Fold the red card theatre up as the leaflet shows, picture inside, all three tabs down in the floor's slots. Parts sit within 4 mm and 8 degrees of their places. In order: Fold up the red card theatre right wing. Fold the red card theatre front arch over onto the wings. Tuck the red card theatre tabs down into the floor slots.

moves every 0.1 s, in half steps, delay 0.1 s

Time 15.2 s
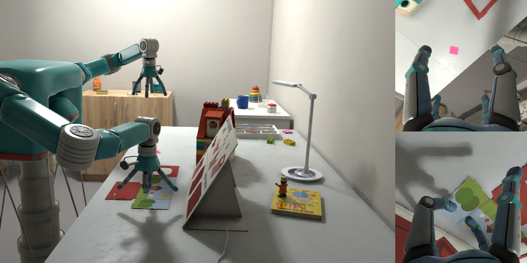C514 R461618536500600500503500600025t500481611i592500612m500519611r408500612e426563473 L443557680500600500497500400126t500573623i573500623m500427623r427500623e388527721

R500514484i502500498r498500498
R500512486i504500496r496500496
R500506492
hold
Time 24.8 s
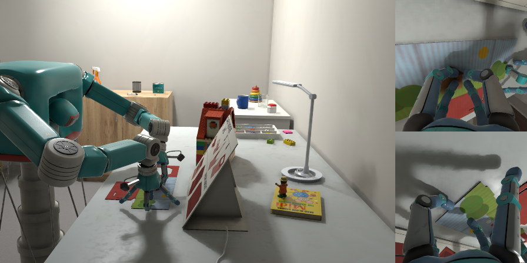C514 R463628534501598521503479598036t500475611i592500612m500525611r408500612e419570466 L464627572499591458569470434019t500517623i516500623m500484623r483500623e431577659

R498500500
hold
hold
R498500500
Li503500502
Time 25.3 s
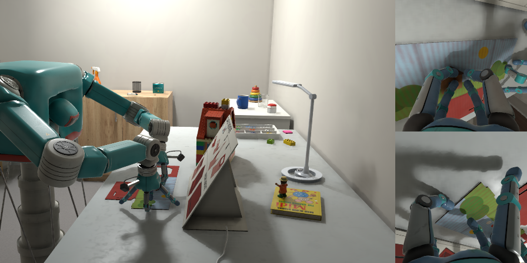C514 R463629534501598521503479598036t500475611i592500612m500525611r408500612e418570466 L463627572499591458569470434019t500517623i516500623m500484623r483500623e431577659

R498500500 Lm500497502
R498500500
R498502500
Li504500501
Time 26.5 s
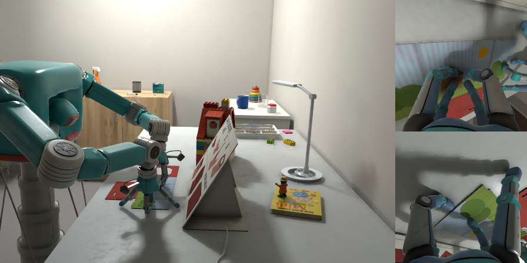C514 R463630535501598521503479598036t500475611i592500612m500525611r408500612e418571466 L463626572499591458569470434020t500517623i517500623m500483623r483500623e431577659

Rt500500501
R498498500 L500498500
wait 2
R500498500 L498498500
Rt500499501
Li502500501
L498500500m500498501
L498504500
Li501500501
L498506500
hold
Rt500498501 Lm500499501
L500506500
hold
L498506500i502500501m500498501
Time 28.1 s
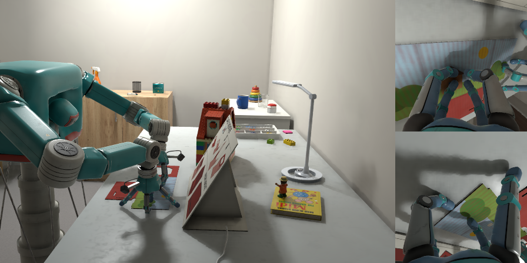C514 R463630535501598521503479598036t500475611i592500612m500525611r408500612e418571466 L464627572499591458569470434019t500517623i516500623m500484623r483500623e431577659

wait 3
Li503500501
R498500502 Lm500497501
L498508500
R498498504
L498506500
R500498504 Li504500502
R500500504
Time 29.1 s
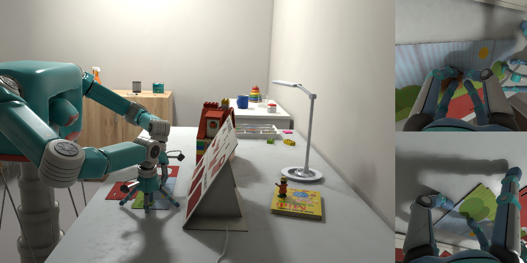C514 R462630535501598521503479598037t500474611i592500612m500525611r408500612e419571467 L464627572499591458569470434019t500517623i516500623m500484622r483500623e431577659

R500500504 Lm500496502
hold
R498500504t500500501 L498508500
R498498504
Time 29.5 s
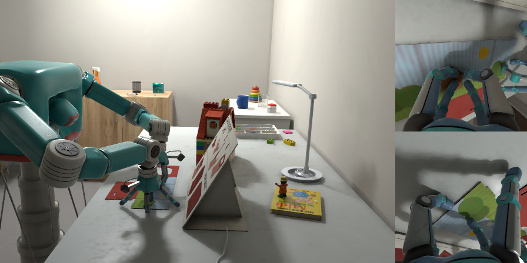C514 R463630536501598521503479598037t500474611i592500612m500525611r408500612e419571467 L464627572499591458569470434019t500517623i516500623m500484623r483500623e431577659

R500498504
Li505500502
R500500502
R500500504t500501500 Lm500495503
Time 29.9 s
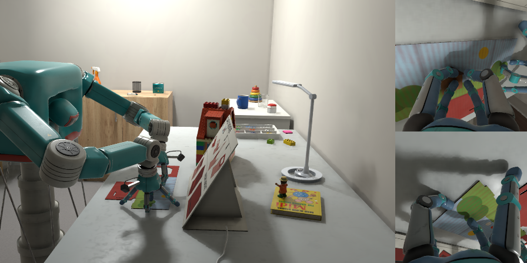C514 R462630536501598521503479598037t500475612i592500612m500525611r408500612e419571468 L464627572499591458569470434019t500517623i516500623m500484623r483500623e431577659

hold
Li505500503
R500500504
R500500506t500501499 L498506500
Li506500503
R500498500t500502499
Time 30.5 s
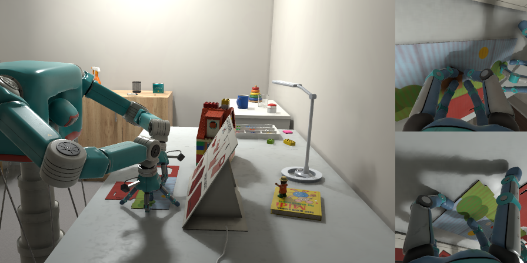C514 R462630537501598520503480598038t500474611i592500612m500525611r408500612e419571468 L464626572499591458569470434019t500517623i516500623m500484623r483500623e431577659

Li506500502
Lm500494502
R500498500t500502500
Li507500502
Rt500502500
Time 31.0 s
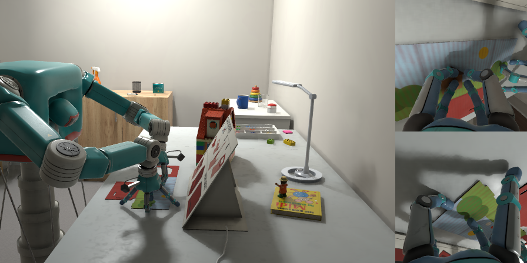C514 R463630536501598521503479598036t500475611i592500612m500525611r408500612e419571468 L464627572499591458569470434019t500517623i516500623m500484623r483500623e431577659

R500498502 Lm500493503
R500500504
Li507500503
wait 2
R500500506
R500500504504500500500
R498498504508500500500t500503499 Lm500492503
R498498504512500500500 Li508500503
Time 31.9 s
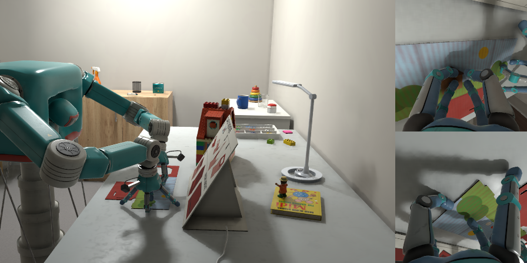C514 R463630537501598522503478598037t500475611i592500612m500525611r408500612e418572467 L464627572499591458569470434019t500517623i516500623m500484623r483500623e431577659

R498498504516500500500
R498496504516500500500
R498496504516498500500t500504499
R498498504516498500500
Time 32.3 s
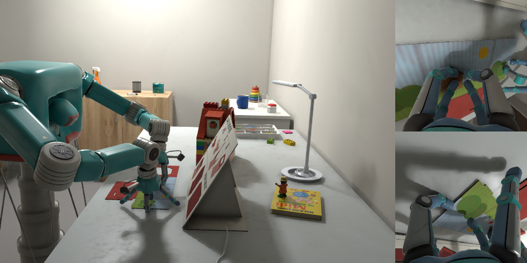C514 R463629537502595531503469595037t500474612i592500612m500525611r408500612e416573464 L464627572499591458569470434019t500517623i516500623m500484623r483500623e431577659

R498498506516500500500
R498496506516500500500t500505499 Lm500491503
R498496506518500500500
R498496506518500502500
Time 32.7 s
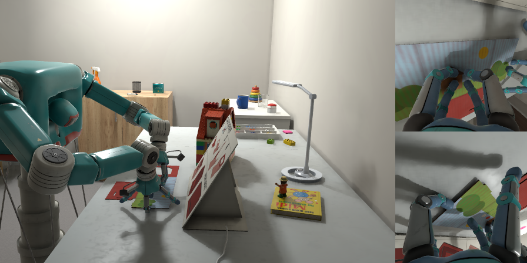C514 R463628537502592539503461592037t500474612i592500612m500525611r408500612e413574462 L464627572499591458569470434019t500517623i516500623m500484623r483500623e431577659

R498496504516500502500t500506498 L498508498i509500503
R498496506516500500500
R498494506514500500500 L498506498
R498494506512498500500t500505498 Lm500491504
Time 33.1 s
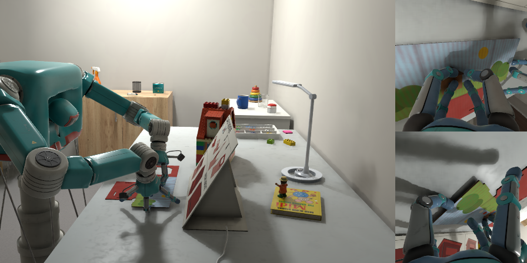C514 R463627536502587549503451587037t500475612i592500612m500525611r408500612e410575460 L464627572499591458569470434020t500517623i517500623m500483623r483500623e431577659

R498492506512498500500
R498492506510500500500
Li508500503
hold
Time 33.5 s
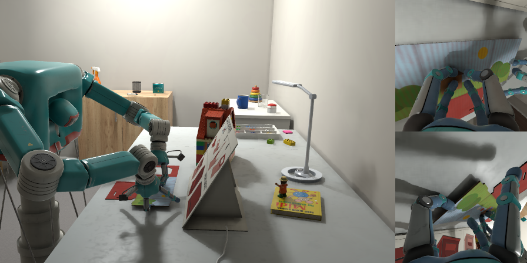C514 R463626536502583555503445583036t500476611i592500612m500525611r408500612e408576458 L464626572499591458569470434020t500517623i517500623m500483623r483500623e431577659

Lm500492503
Li507500503
hold
R498494506
R498490508
R498490508i502500498 L498506498
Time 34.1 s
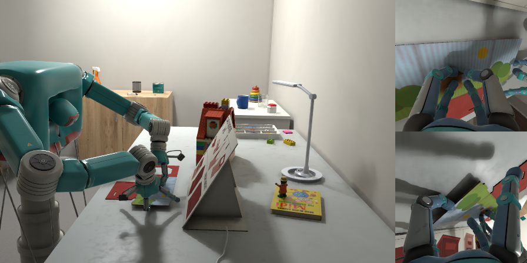C514 R463625536502583555503445583035t500476611i592500612m500525611r408500612e408576458 L464626572499591458569470434020t500517623i517500623m500483623r483500623e431577659

R498490508r498500498 Lm500493503
R498488508502500500500t500503499 Li506500503
R498488510i502500498r496500496
R498488510
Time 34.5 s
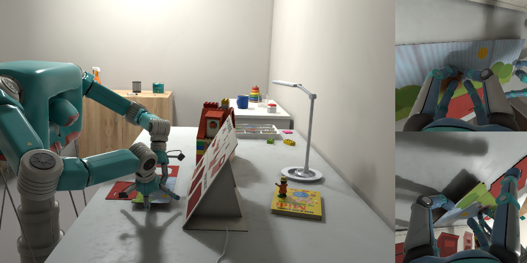C514 R463623537502583555503445583036t500476611i591500613m500525611r409500613e409575458 L464626572499591458569471434021t500517623i517500624m500483624r483500623e431577659

R498486510
R498486510
R498486510t500503500
R498486510 Li506500502m500494502
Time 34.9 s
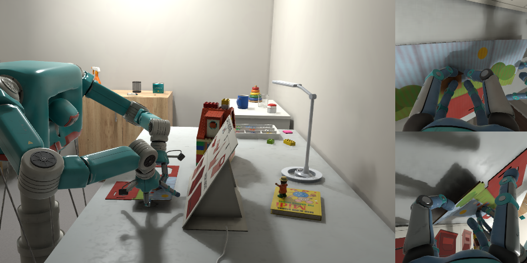C514 R463621538502583555503445583036t500476610i590500614m500525611r408500612e409574458 L464626572499591458569470434021t500517623i517500624m500482624r483500623e431577659

R498486510
R498486510t500502500
R498486510r498500498
R500488510 Lm500495502
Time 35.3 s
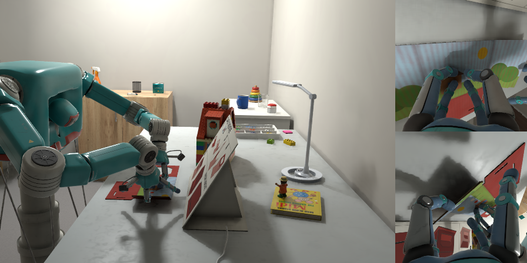C514 R463618539502583556502444583035t500477611i590500614m500525611r408500612e410573458 L464626572499591458569470434021t500517623i517500624m500482623r483500623e431577659

R500488510r496500496 Li505500502
R498488506t500498501
R498488508
R500490510
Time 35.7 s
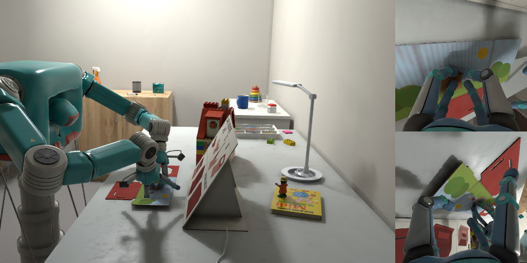C514 R463616541502583556503444583035t500477611i590500614m500525611r408500612e411573459 L464626572499591458569470434021t500517623i517500624m500482623r483500623e431577659

R500490510t500499500
R498490510 Li505500501
R498492510 Lm500496502
R500494510r498500498
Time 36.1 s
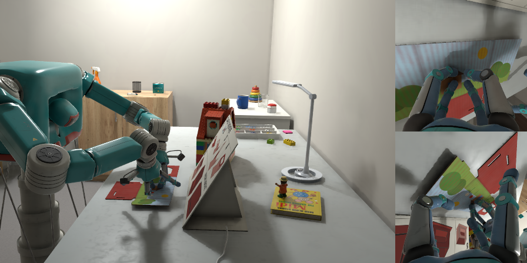C514 R463615543502583556503444583036t500476611i590500614m500525611r408500612e413572460 L464626572499591458569470434021t500517623i518500623m500483623r483500623e431577659

R500494510
R500494508r496500496 Li504500502m500496502
R500494506
Li503500502
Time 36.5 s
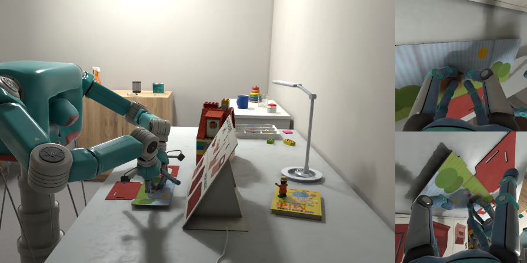C514 R463614545502583556503444583036t500476611i590500614m500525611r408500612e414572461 L464626572499591458569470434020t500517623i518500623m500483623r483500623e431577659

hold
hold
R500500494498500500500
R500502486494500500500
R500504482492500500500
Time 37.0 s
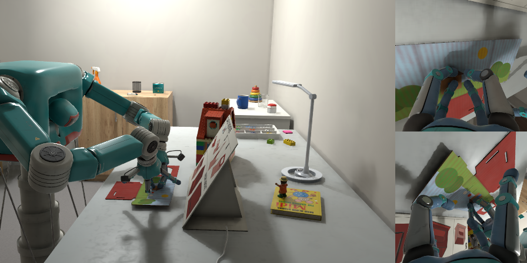C514 R463614544502584554503446584036t500476611i590500614m500525611r408500612e414572461 L464626572499591458569470434020t500517623i518500623m500483623r483500623e431577659

R498506480490500500500 Li503500501
R498510480488500500500 Lm500497501
R500514480488500500500 Li502500501
R500518480488500500500
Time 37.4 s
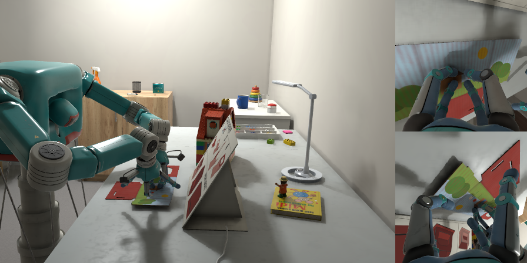C514 R463617539502588547503453588036t500476611i590500614m500525611r408500612e414570460 L464626572499591458569470434020t500517623i518500623m500483623r483500623e431577659

R500520480486500500500
R500520484486500500500r498500498
R500522488486500500500
R498522492484500500500
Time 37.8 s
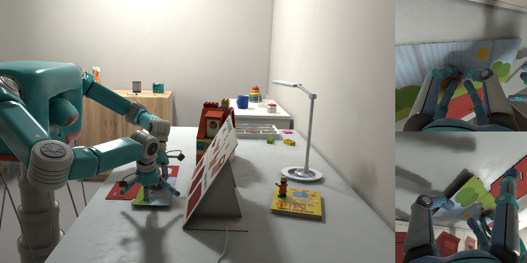C514 R463622536502593538503462593036t500476611i590500614m500525611r408500613e415570461 L464626572499591458569470434020t500517623i517500623m500483623r483500623e431577659

R500522494484500500500r498500498
R500520498486500500500 Li501500502
R498518500486500500500
R500514502486500500500 Lm500498502
